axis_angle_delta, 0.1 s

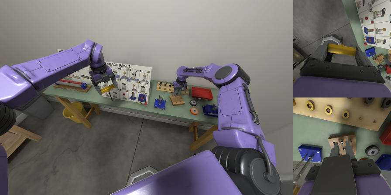R 579 -467 62, -1 0 -100, -18 -98 0, 23. L 584 39 286, 0 1 -100, 36 -93 -1, 83. Base. Camera 124 -28 688, 61 -22 -76, -35 -94 0

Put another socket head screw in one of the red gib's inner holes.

right position: 0.0 0.2 -0.3; rotation: -0.22 -0.78 0.59 0.6
left position: -0.1 0.1 0.0; gripper: 7.3
base: 0.0 0.0 0.0
